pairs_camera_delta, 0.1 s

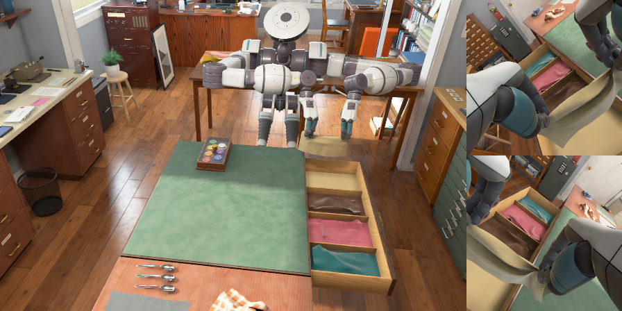R 369 -110 1775, -1 85 52, -3 52 -85, 0, tips 22 53 151, 25 71 154, 6 66 152. L 532 -99 1758, 0 86 51, 24 -50 83, 0, tips 20 -54 151, 25 -70 154, 5 -65 153. Base. Camera 1849, 0 -84 -55

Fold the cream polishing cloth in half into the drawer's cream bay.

R: position x=+27 y=-1 z=+11 rotation rx=-0.1 ry=-0.3 rz=-0.3 thumb thumb_x=+4 thumb_y=+29 thumb_z=-14 index index_x=+4 index_y=-25 index_z=-11 middle middle_x=+0 middle_y=-7 middle_z=-4 | L: position x=+27 y=-2 z=+10 rotation rx=+0.1 ry=+0.0 rz=+0.0 thumb thumb_x=+6 thumb_y=-30 thumb_z=-15 index index_x=+4 index_y=+24 index_z=-10 middle middle_x=+1 middle_y=+9 middle_z=-5 | base forward=+0 left=+0 turn_left=+0.0
